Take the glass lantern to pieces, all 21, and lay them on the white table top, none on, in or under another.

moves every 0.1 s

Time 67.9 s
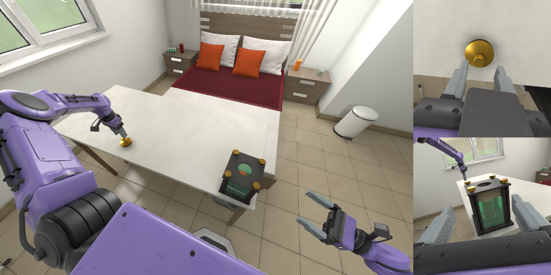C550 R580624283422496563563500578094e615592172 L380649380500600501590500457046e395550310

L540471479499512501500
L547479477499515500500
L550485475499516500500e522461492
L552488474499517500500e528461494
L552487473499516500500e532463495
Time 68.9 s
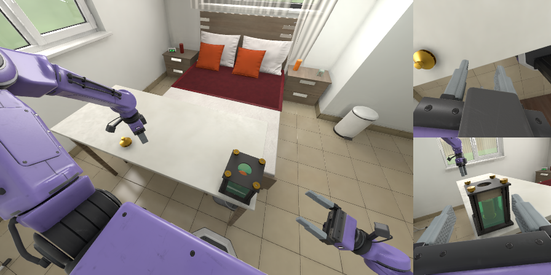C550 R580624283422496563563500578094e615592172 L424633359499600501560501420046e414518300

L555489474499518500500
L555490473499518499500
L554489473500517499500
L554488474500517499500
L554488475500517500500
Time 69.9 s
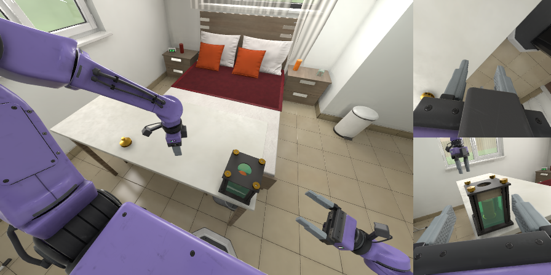C550 R580624283422496563563500578094e615592172 L472621336499600500511501401046e430508293

L554487473499516499500e519496500
L555487474500515499500e521497502
L554491475500514499500e525498503
L553494475499511499500
L552501474499507499500
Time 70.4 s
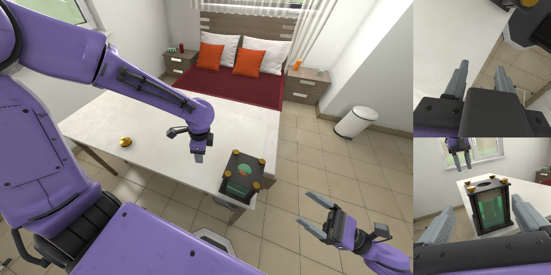C550 R580624283422496563563500578094e615592172 L496617325499600501488501401046e441507293

L552507474499504499500
L551512474
L548513475
L537511479
L526508484
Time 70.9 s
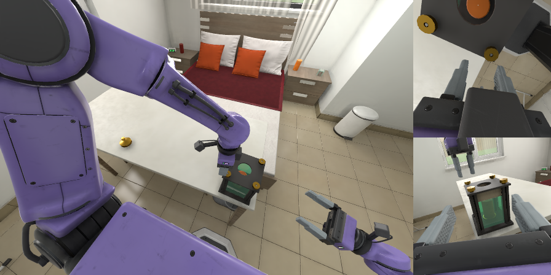C550 R580624283422496563563500578094e615592172 L517621314499600500485500401046e459508294

L513504491
L505502496
hold
hold
hold
L501502500
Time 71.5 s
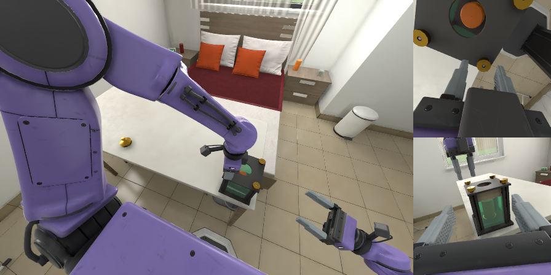C550 R580624283422497563563500578094e615592172 L520622312500600500485500401046e462509294

L501504499500500500496
L501507499
L500510499500500500497
L500512499
L500513498
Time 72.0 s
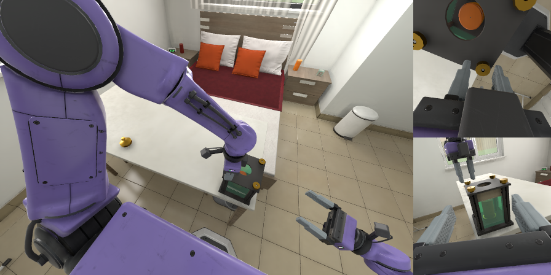C550 R580624283422497563563500578094e615592172 L521625311500600500485500401039e465510294

L500510498
L500507499
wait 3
L500500500
hold
hold
L500501500
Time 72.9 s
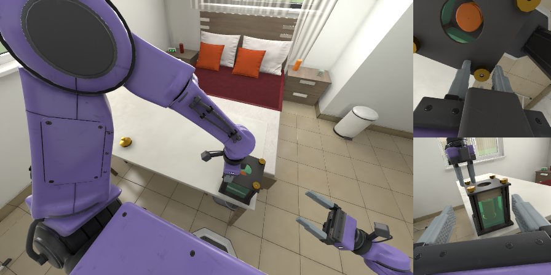C550 R580624283422496563563500578094e615592172 L521628311500600500485500401039e467511295

hold
hold
hold
L499500500500500500495
hold
L499500499500500500495
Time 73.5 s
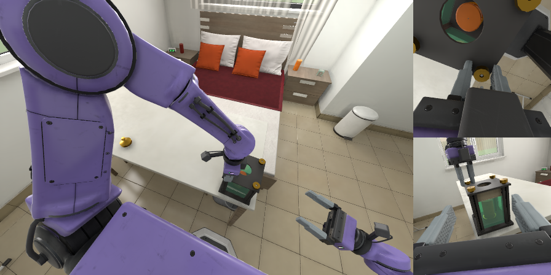C550 R580624283422496563563500578094e615592172 L521629311500600500485500401034e467511295

hold
L500500500500500500495
hold
L500500500500500500495
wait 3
L500500500500495499500
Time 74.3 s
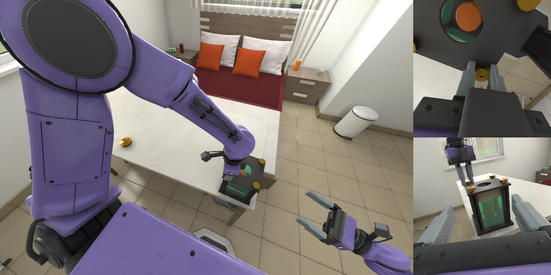C550 R580624283422497563563500578094e615592172 L520629311500600500485500401024e467511295

L500500500500490499500
L500500500500487500500
L500500500500486500505
L500500500500486500500
L500500500500486500500
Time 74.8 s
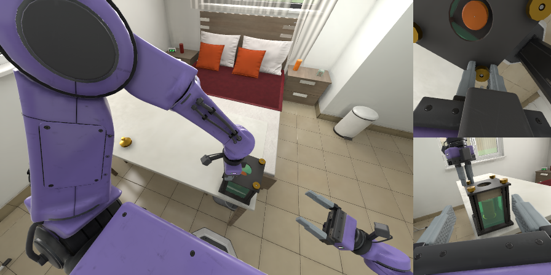C550 R580624283422497563563500578094e615592172 L521629311500600500503500400023e468510293

L500500500500486500500
L500500500500487500500
L501500499500491500500
hold
hold
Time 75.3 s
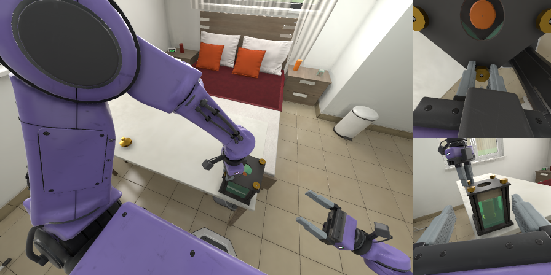C550 R580624283422497563563500578094e615592172 L521629311500600500519500402023e470510290

hold
L500500499500500500507
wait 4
L500500500
hold
hold
L500500500500495500500
L500500500500487500500
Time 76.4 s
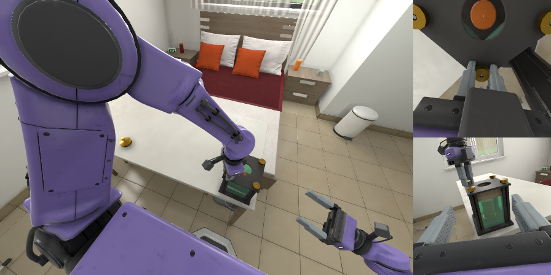C550 R580624283422497563563500578094e615592172 L521629311500600500523500403023e470510290

L500500500500480500500
L500500500500477500500
L500500499500476500500
L500500499500475500500
L500500499500475500500
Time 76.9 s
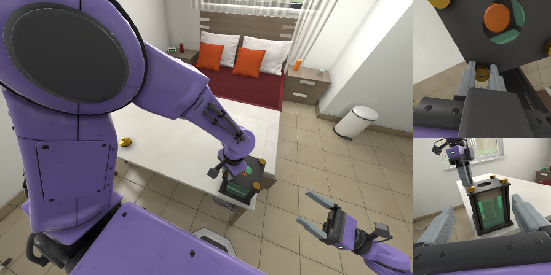C550 R580624283422497563563500578094e615592172 L521629311500600500556500417023e473509285

L500500499500475500500
L500500499500500500500
hold
hold
hold
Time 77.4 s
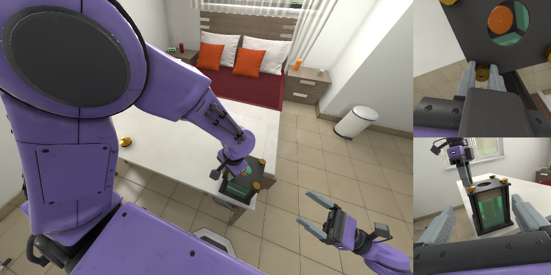C550 R580624283422497563563500578094e615592172 L521629311500600500560500420023e474509284

hold
L500500499500500500514
hold
hold
hold
hold
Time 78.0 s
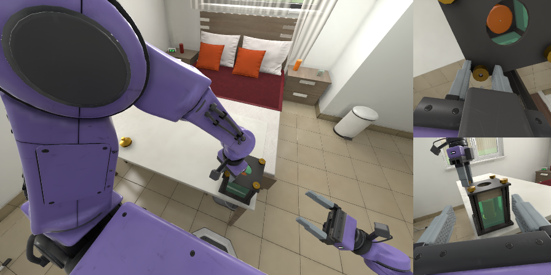C550 R580624283422496563563500578094e615592173 L520629311500600500560500420037e474509284

hold
Le490502515
Le481504529
L500500500e475508539
Le473512541
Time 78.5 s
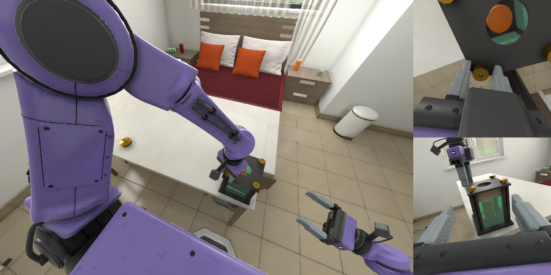C550 R580624283422497563563500578094e615592172 L520629311500600500560500420037e468510292

Le472516542
Le472520542
Le473524541
L500500500e475528540
Le476532538
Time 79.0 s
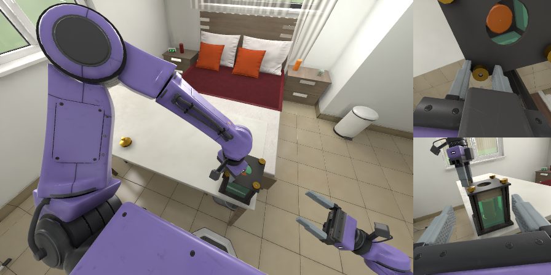C550 R580624283422497563563500578094e615592172 L520629311500600500560500420037e456520311

Le477535535
Le481533528
hold
hold
L500500500
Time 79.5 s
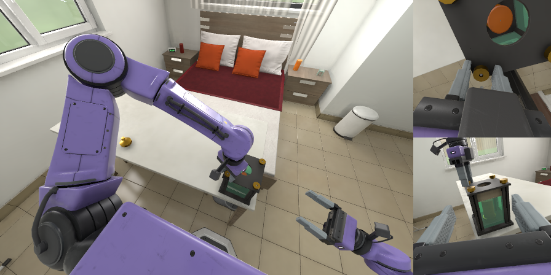C550 R580624283422497563563500578094e615592172 L521628311500600500560500420037e449531321

hold
hold
L500500500500515500500
L500500500500539500500
L500500500500560500500
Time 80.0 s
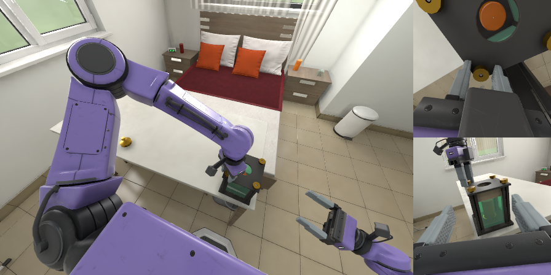C550 R580624283422496563563500578094e615592172 L521628311500600500535500406037e448532323

L500500500500569500500
L500500501500571500500
L500500500500571500500
L500500500500571500500
L500500500500571500500
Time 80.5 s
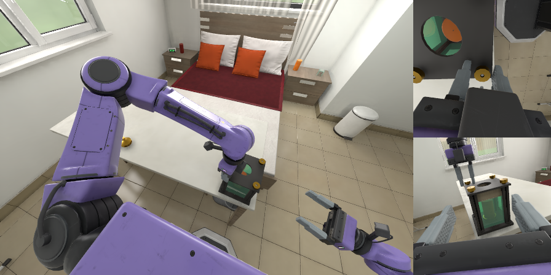C550 R580624283422497563563500578094e615592172 L521628311500600500431500427037e444542328

L500500500500571500500
L500500500501572500500
L499500500501572500500
L499500500500571500500
L499500500500571500500
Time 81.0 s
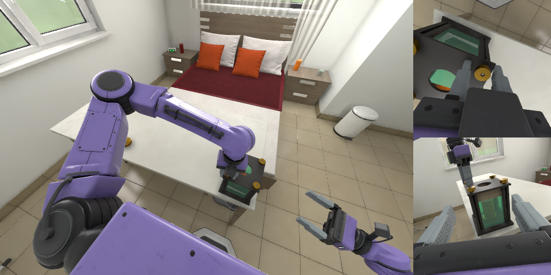C550 R580624283422497563563500578094e615592172 L520628311500600500405500530037e442551331

L500500501500571500500
L500500500500556500500
L500501500500532500500
L500501499
hold
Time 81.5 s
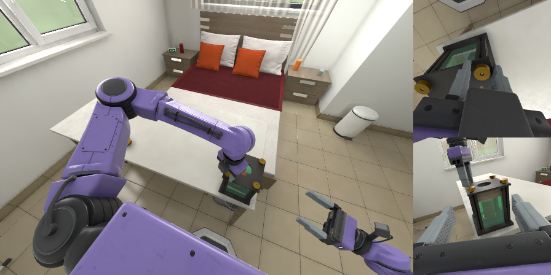C550 R580624283422497563563500578094e615592172 L520628311500600500440500580037e441556333

L500500499
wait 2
L500500500500500500497
hold
L500500500500500500497
hold
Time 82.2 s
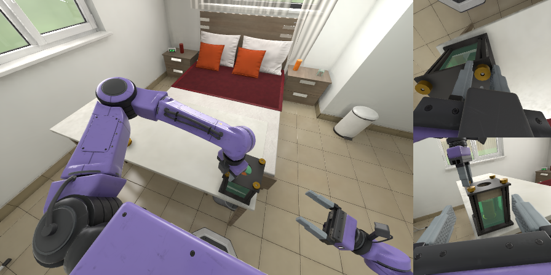C550 R580624283422497563563500578094e615592172 L520628311500600500440500580031e441556333

L500500500500500500497
hold
L500500500500500500497
hold
L500500500500500500497
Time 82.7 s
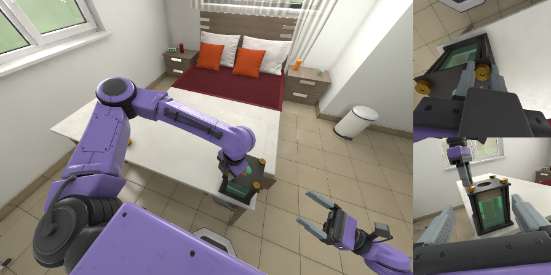C550 R580624283422497563563500578094e615592172 L520628311500600500440500580025e442556333

hold
L500500499500500500497
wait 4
L500500500
hold
hold
L500500500500495500500
L500500500500475500500
L500500499500454500500
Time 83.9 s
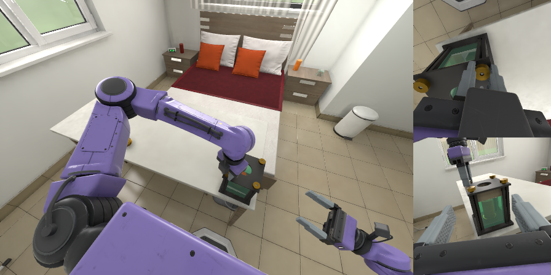C550 R580624283422497563563500578094e615592172 L520628311500600500432500573023e442555332

L500500499500440500500
L500500499500435500500
L500500499500434500500
L500500498500434500500
L500500498500435500500
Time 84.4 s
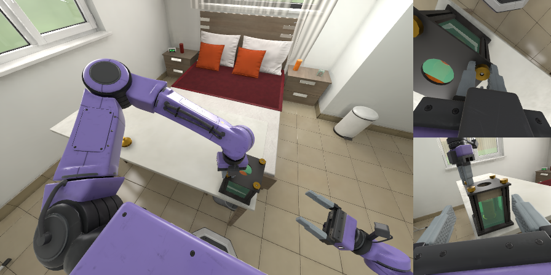C550 R580624283422497563563500578094e615592172 L520628311500600500401500484023e444542328

L500499499500435500500
L500499499500435500500
L500499499500434500500
L500499499500434500500
L500499499500434500500
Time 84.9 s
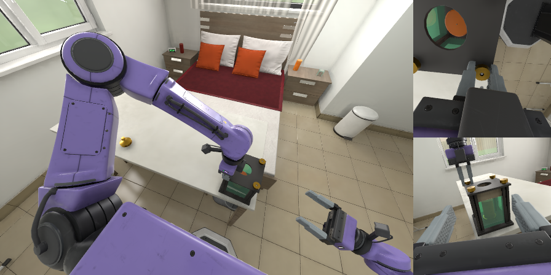C550 R580624283422497563563500578094e615592172 L520628311500600500462500407023e450528320

L500499499500435500500
L501499499500435500500
L501499499500435500500
L501499499500435500500
L501499499500449500500
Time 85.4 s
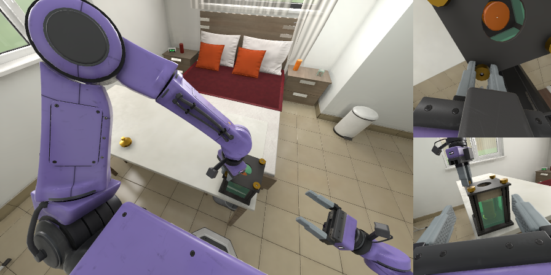C550 R580624283422497563563500578094e615592172 L520628311500600500560500420023e459516306

L501499500500471500500
hold
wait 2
L500499500500500500500
L500498500
hold
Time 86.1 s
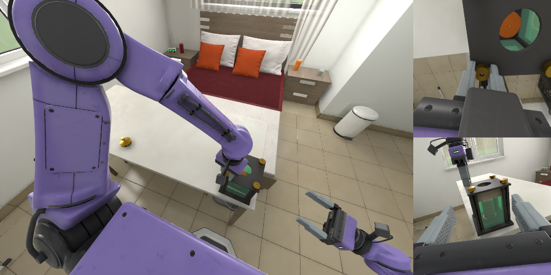C550 R580624283422497563563500578094e615592172 L520628311501600500578499438023e461514302

hold
L500500500500500500514
hold
hold
hold
hold
